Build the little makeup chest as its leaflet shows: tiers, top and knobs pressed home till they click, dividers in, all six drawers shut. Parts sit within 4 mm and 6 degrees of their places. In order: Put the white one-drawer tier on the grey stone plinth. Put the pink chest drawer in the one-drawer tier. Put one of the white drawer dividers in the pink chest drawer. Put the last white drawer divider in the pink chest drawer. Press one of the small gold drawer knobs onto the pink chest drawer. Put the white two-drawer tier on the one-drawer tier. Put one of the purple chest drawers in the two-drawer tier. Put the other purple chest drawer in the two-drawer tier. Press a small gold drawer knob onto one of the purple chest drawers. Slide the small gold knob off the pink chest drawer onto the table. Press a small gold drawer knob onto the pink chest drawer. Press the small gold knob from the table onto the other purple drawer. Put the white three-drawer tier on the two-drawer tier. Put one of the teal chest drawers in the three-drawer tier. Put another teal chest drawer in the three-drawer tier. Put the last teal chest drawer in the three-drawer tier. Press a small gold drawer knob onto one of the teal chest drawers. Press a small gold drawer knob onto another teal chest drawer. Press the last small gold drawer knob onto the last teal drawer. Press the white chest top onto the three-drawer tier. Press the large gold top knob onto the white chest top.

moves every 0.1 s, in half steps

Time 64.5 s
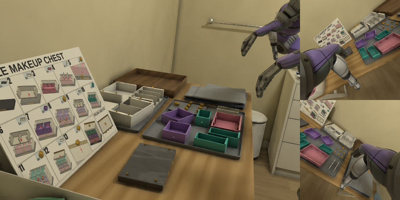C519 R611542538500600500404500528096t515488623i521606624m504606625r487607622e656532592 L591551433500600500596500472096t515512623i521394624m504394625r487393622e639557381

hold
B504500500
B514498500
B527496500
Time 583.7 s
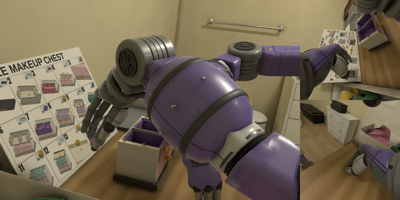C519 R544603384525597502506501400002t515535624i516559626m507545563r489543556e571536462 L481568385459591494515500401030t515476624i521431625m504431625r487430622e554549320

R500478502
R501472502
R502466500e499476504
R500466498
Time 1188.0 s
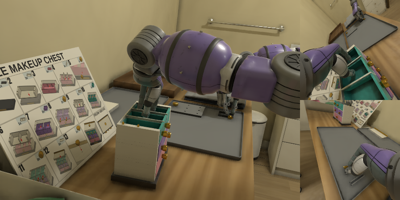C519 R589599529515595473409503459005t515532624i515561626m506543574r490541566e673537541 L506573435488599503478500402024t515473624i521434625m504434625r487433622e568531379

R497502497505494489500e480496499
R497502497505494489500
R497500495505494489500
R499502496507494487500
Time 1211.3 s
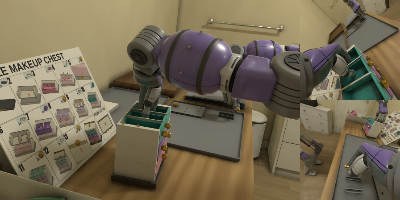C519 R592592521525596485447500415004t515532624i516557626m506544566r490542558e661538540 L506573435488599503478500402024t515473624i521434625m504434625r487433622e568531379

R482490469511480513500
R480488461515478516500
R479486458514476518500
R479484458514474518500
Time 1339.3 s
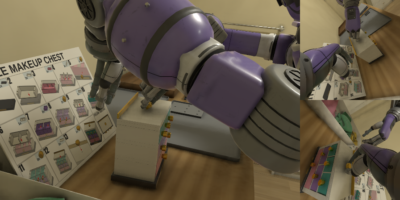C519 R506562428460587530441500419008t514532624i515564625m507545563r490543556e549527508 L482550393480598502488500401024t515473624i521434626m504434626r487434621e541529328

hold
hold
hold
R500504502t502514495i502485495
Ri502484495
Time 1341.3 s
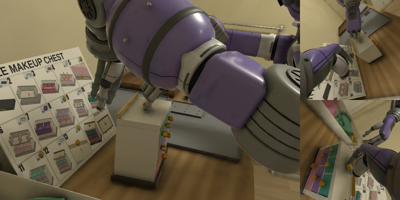C519 R506563428459586529441499419004t503533622i518561625m507545563r490543556e549527508 L483550393480598502488500401024t515473624i521434626m504434626r487434621e541529328

Rt515524492i501478490
R495510505
R497508505t513524492i504476490
R497506505
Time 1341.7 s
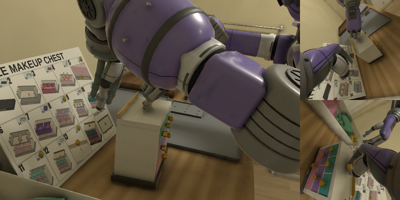C519 R506563428459586529441500419006t504532623i516561624m507545563r490543556e549527508 L482550393480598502488500401024t515473624i521434626m504434626r487434621e541529328

R495506505t510525491i504475489
R495504505
R497502503t508524491i503476489
Rt509523492i499479490
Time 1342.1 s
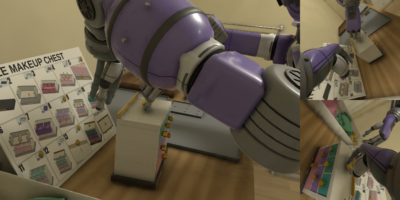C519 R506562428459587530441500419002t501534622i521559624m507545563r490543556e549527508 L482550393480598502488500401024t515473624i521434626m504434626r487434621e541529328

hold
hold
Rt513520494i498482492
Rt510515496i497485494
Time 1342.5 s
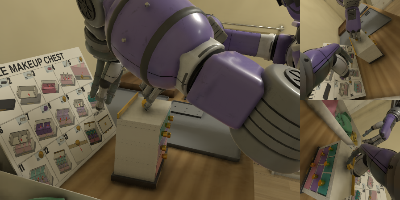C519 R506562428459586530441500419000t500536621i523558624m507545563r490543556e549527508 L482550393480598502488500401024t515473624i521434626m504434626r487434621e541529328

Rt504505499i499495498
Rt500499500i500501500
Rt501499500i501501500
Rt501499500i501502500
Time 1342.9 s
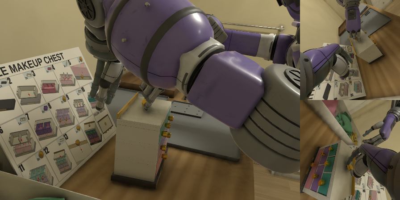C519 R506562428459586530441500419004t498533621i522558623m507545563r490543556e549527508 L482550393480598502488500401024t515473624i521434626m504434626r487434621e541529328

Rt501499500i501503501
Rt506492501i500510502m500499503r500499502
Rt511483502i497521502m500499507r500498506
Rt514482502i494526502m500498507r500497507
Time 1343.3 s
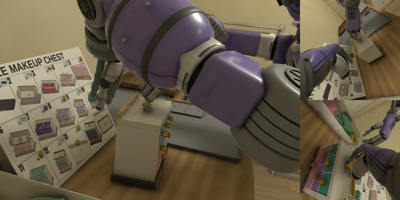C519 R506562428460587530441500419020t506521623i520569625m507544568r490541560e549527508 L482550393480598502488500401024t515473624i521434626m504434626r487434621e541529328

Rt511491502i494526501m500500506r500498506
Rt505499501i494518499m500500505r500499504
Rt502502501i494508499r500500503
Rt501502500i499493500
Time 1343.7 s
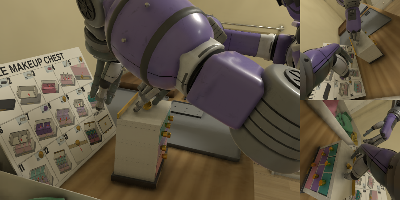C519 R506563428460587530441500419035t514517624i512591624m507543573r490540565e549527508 L482550393480598502488500401024t515473624i521434626m504434626r487434621e541529328

Ri502487501
Ri503488501
Ri501493500
Ri500497500
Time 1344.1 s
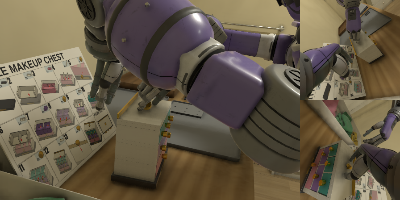C519 R506563428460587530441500419027t515518624i515576625m507543574r490540566e549527508 L482550393480598502488500401024t515473624i521434626m504434626r487434621e541529328

hold
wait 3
R500496500
R500490500499500498500
R498490501496500493500
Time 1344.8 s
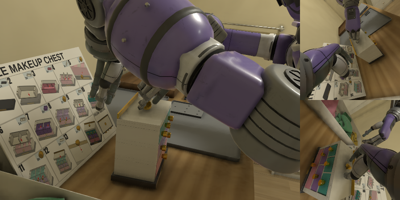C519 R506561428461587529441500419027t515518624i515576625m507543574r490540566e549527508 L482550393480598502488500401024t515473624i521434626m504434626r487434621e541529328

R498494501491500488500
R498496501489500485500e504500509
R496496501489500485500
R495496503489500485500
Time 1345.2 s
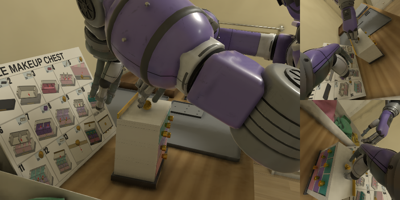C519 R506561428470593522441500419027t515518624i515576625m507543574r490540566e549527509 L482550393480598502488500401024t515473624i521434626m504434626r487434621e541529328

R497496503489502485500
R497496503489502485500
R495496503489500485500
R496496501487500485500
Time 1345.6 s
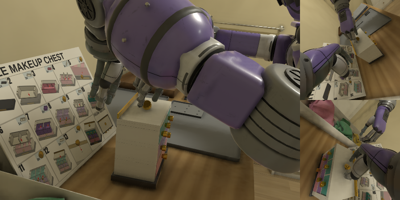C519 R505560429481597514440500420027t515518624i515576625m507543574r490540566e550529511 L482550393480598502488500401024t515473624i521434626m504434626r487434621e541529328

R496496501487500485500
R498496501489500485500
R497494503489500485500
R495496503489500485500
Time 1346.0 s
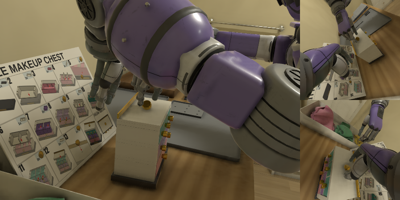C519 R505559429492600506440500420027t515518624i515576625m507543574r490540566e550531512 L482550393480598502488500401024t515473624i521434626m504434626r487434621e541529328

R495496503489500485500
R498498501493500488500
R498498501494500492500
hold
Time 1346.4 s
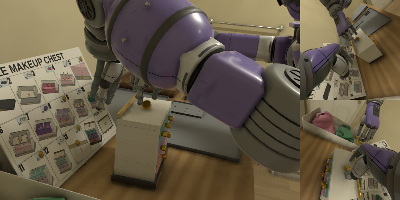C519 R505559429500600500441500420027t515518624i515576625m507543574r490540566e551533512 L482550393480598502488500401024t515473624i521434626m504434626r487434621e541529328

hold
hold
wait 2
R500502500502506500500t500502500i500497500
R500502498504514501500t501511498i501488498m500500499r500500499
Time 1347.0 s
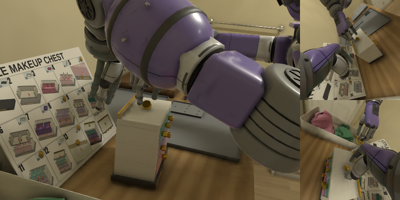C519 R505559429500600501438500422025t515519624i515574625m507543574r490540566e551533512 L482550393480598502488500401024t515473624i521434626m504434626r487434621e541529328

R500500498505520503500t500503500i500497500m500500501r500500501
R500498498507524506500t500499500i500502500e497478495
R500500498507526506500r500500501
R501500496507526504500
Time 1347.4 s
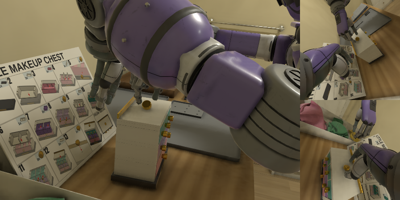C519 R505559429497600506425501434023t515520624i515574625m507543575r490540567e550529511 L482550393480598502488500401024t515473624i521434626m504434626r487434621e541529328

R500502498507526504500
R500500500507526506500
R500500500507526506500
R500500498507528504500
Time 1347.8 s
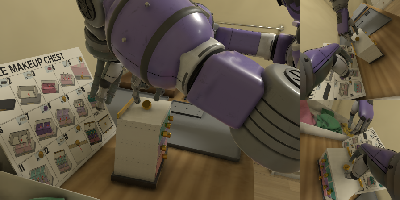C519 R505559429495599512413502450024t515520624i515574625m507543575r490540567e549526507 L482550393480598502488500401024t515473624i521434626m504434626r487434621e541529328

R500500498507528504500
R499502498507526504500
R498502500507526506500
R498500500507526504500
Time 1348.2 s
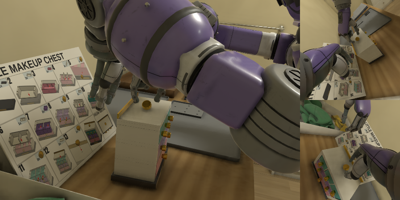C519 R504559429495598517405501469024t515520624i515574625m507543575r490540567e547523502 L482550393480598502488500401024t515473624i521434626m504434626r487434621e541529328

R500502498508526502500e493480468
R499504496510526502500
R499502498510526502500
R499504498510526502500e494478462
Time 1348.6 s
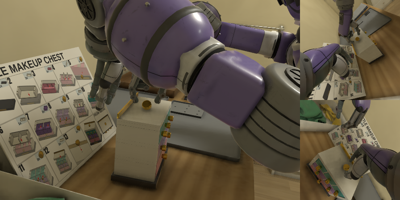C519 R504560428498597524401501488024t515520624i515574625m507543575r490540567e545520495 L482550393480598502488500401024t515473624i521434626m504434626r487434621e541528328

R499504498510526500500e499464461
R499504498510526500500e501460459
R499502498508526500500e503460460
R500506498508526500500
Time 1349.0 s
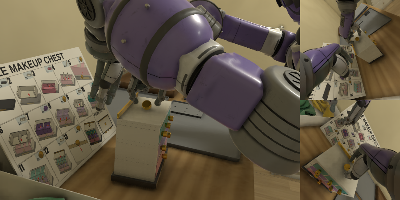C519 R504560428503595531400501508024t515520624i515574625m507543575r490540567e545513486 L482550393480598502488500401024t515473624i521434626m504434626r487434621e541529329

R498504500510526500500
R498506500510524500500
R500504500508520500500
R500502500506514501500
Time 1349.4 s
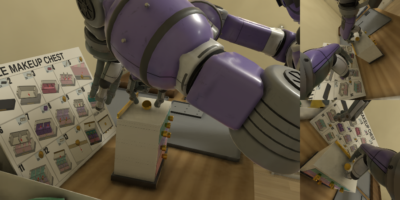C519 R504561428509593536403500523024t515520624i515574625m507543575r490540567e545512479 L482550393480598502488500401024t515473624i521434626m504434626r487434621e541529328

R500502500502508500500
R500500500
hold
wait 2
R500502500
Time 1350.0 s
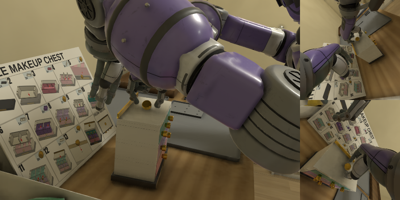C519 R504561428510593536403500526024t515520624i515574625m507543575r490540567e545512477 L482550393480598502488500401024t515473624i521434626m504434626r487434621e541529328

hold
R499504498
R499504498
hold
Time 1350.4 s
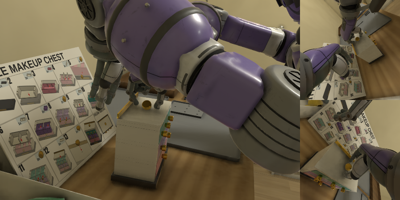C519 R504562428510593536403500526024t515520624i515574625m507543575r490540567e545513477 L482550393480598502488500401024t515473624i521434626m504434626r487434621e541529328

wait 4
Rt500504500i500496500
hold
Ri500496500
Rt500503500i500496500
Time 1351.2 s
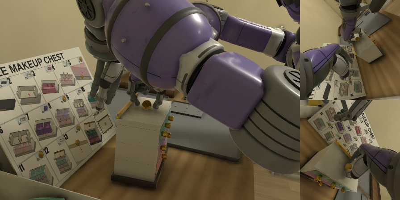C519 R504562428510593536403500526018t515523624i515570625m507543575r490540567e545513477 L482550393480598502488500401024t515473624i521434626m504434626r487434621e541529328

Rt500503500i500496500
Ri500496500
Rt500503500i500496500
Ri500496500
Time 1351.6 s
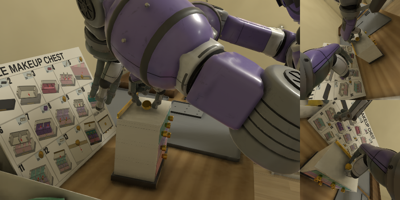C519 R504562428510593536403500526013t515526624i515566625m507543575r490540567e545513477 L482550393480598502488500401024t515473624i521434626m504434626r487434621e541529328

Rt500503500i500496500
Rt500503500i500496500
Rt500500501i500501500
Rt500502500i500496499m500500499r500500499
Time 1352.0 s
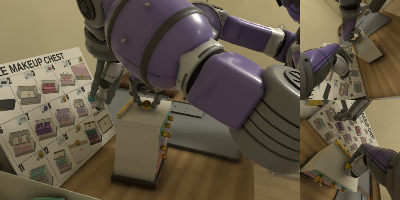C519 R504562428510593536403500526011t515528624i515563626m507543575r490540567e545513477 L482550393480598502488500401024t515473624i521434626m504434626r487434621e541529328

Rt500507498i501492497m500500497r500500497
Rt500508498
Rt500509498i501492498m500500497r500500497
Rt501509498m500500497r500500497
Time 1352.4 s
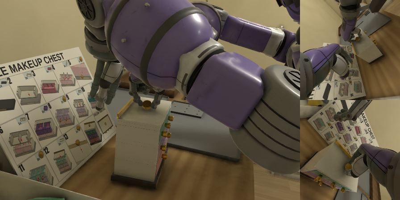C519 R504562428510593536403500526009t515528624i515562625m507544572r490540563e545513477 L482550393480598502488500401024t515473624i521434626m504434626r487434621e541529328

Rm500500497
Rm500500497r500500497
hold
Rm500500497r500501497
hold
Rm500500497r500501498
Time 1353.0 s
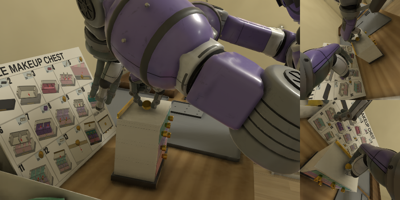C519 R504562428510593536403500526009t515529624i515562625m507544567r490541559e545513477 L482550393480598502488500401024t515473624i521434626m504434626r487434621e541529328

hold
Rm500500497r500501498
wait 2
R500496500m500501499r500501499
R500492500
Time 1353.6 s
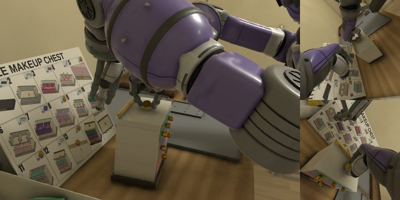C519 R504562428510593536403500526009t515529624i515562625m507544563r490542556e545513477 L482550393480598502488500401024t515473624i521434626m504434626r487434621e541529328

R501490502494500501500e503486513
R501492502487500503500
R501496504485500505500e504482528
R501498504483500504500
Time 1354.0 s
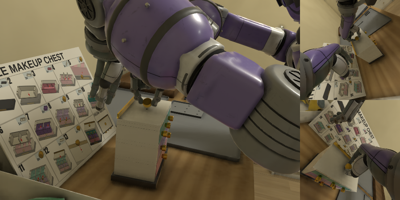C519 R504561428508595530403500526010t515529624i515562625m507545562r490543555e545510481 L482550393480598502488500401024t515473624i521434626m504434626r487434621e541529328

R501498504480500506500
R501500502478500505500
R501500504481500504500
R503500505481500504500
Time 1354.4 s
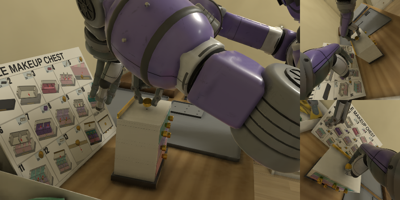C519 R504560428504599515403500526010t515529624i515562625m507545562r490543555e546511488 L482550393480598502488500401024t515473624i521434626m504434626r487434621e541528328

R503500505480500506500
R501500502480500506500e504506534
R499500504481500504500
R501500504481500504500
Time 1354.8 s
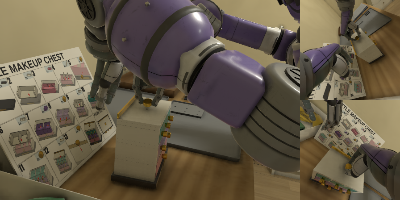C519 R505560429500600501403500526010t515529624i515562625m507545562r490543555e547513496 L482550393480598502488500401024t515473624i521434626m504434626r487434621e541528328

R501500504481500504500
R501500504483500504500
R503500505481500504500
R503502505480500506500
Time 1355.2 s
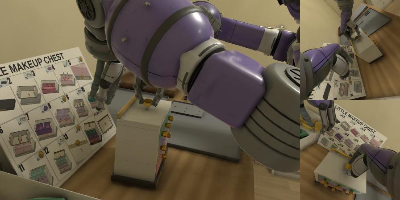C519 R505560429497599487403500525010t515529624i515562625m507545562r490543555e548516503 L482550393480598502488500401024t515473624i521434626m504434626r487434621e541528328

R501502504480500506500
R501500504483500504500
R500500502485500503500
R500502502489500502500
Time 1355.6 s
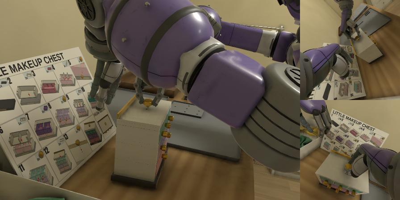C519 R505560429493596474403500525010t515529624i515562625m507545562r490543555e550521509 L482550393480598502488500401024t515473624i521434626m504434626r487434621e541528328

R500502502
hold
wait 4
R500502500
hold
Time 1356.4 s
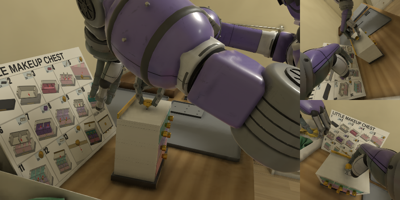C519 R505561429493596472403501526010t515529624i515562625m507545562r490543555e550522510 L482550393480598502488500401024t515473624i521434626m504434626r487434621e541528328

R500502498
hold
hold
hold
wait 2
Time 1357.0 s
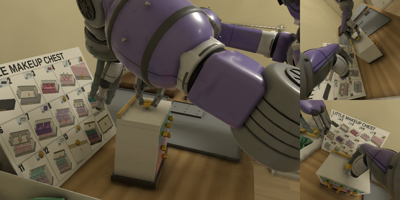C519 R505561429493596472403501526010t515529624i515562625m507545562r490543555e550522510 L482550393480598502488500401024t515473624i521434626m504434626r487434621e541528328

R500502502496500501500
R500502502493500503500
R501500502493500503500e505502513
R501500502493500503500
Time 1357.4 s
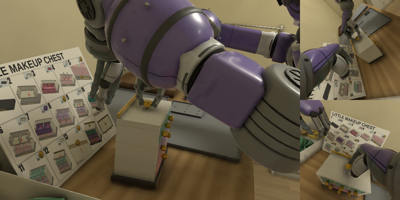C519 R505561429492594468403500526010t515529624i515562625m507545562r490543555e551523512 L482551393480598502488500401024t515473624i521434626m504434626r487434621e541529328

R500500502493500503500
R500500502493500503500
R500502500496500501500
hold
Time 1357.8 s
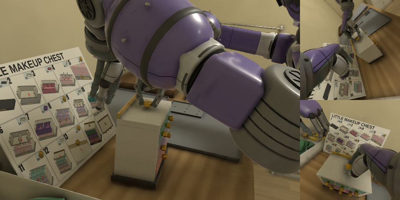C519 R505561429491593464403500526010t515529624i515562625m507545562r490543555e551524514 L482550393480598502488500401024t515473624i521434626m504434626r487434621e541529328

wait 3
R500500502
R498500501
hold
hold
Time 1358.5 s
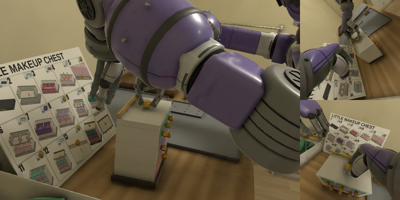C519 R505561430491593464403500526010t515529624i515562625m507545562r490543555e552524514 L482550393480598502488500401024t515473624i521434626m504434626r487434621e541529328

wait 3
R500502500
R500504500
hold
hold
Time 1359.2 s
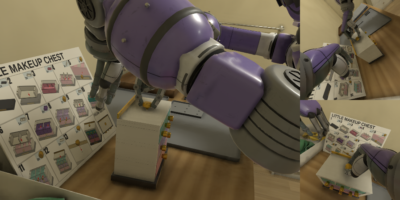C519 R505562430491593464403500525010t515529624i515562625m507545562r490543555e551524514 L482550393480598502488500401024t515473624i521434626m504434626r487434621e541529328

hold
R500502500
hold
R500502500
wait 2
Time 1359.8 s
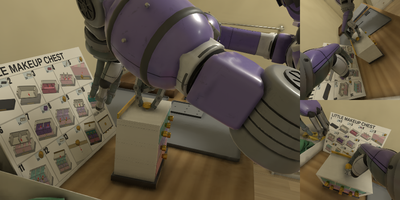C519 R505562429491593464403500525010t515529624i515562625m507545562r490543555e551525514 L482550393480598502488500401024t515473624i521434626m504434626r487434621e541529328

hold
hold
R500502500
hold
R500502500
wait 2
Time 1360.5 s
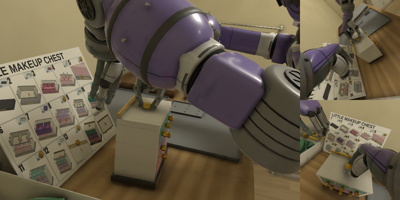C519 R505562429491593464403500525010t515529624i515562625m507545562r490543555e551525514 L482550393480598502488500401024t515473624i521434626m504434626r487434621e541529328

R500502500
R500504500
hold
hold
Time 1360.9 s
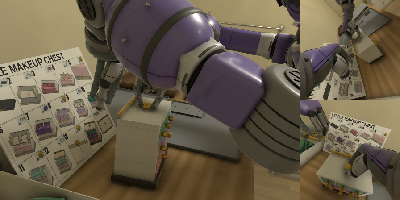C519 R505563429490593464403500525010t516528624i515562625m507545562r490543555e551525514 L482550393480598502488500401024t515473624i521434626m504434626r487434621e541529328

R500504500t501511497i501492498r500500501
Rt501515496i502488497
hold
Ri502487496
hold
hold
R500504502
hold
hold
R500506500
hold
hold
R498508500
R500510500
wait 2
Rt501518494i503484495
R500512500t501519494
hold
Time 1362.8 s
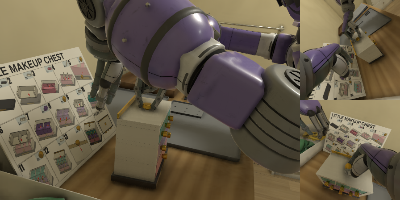C519 R505563430490593464403500525009t516529624i516562625m507545562r490543556e551525514 L482550393480598502488500401024t515473624i521434626m504434626r487434621e541529328

Ri502483494
hold
hold
hold
R500514500
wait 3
R500516500
hold
hold
R500518500
hold
hold
R500520500
hold
Rt501518494i503482493
hold
hold
R500518500
R500516500
R500512500
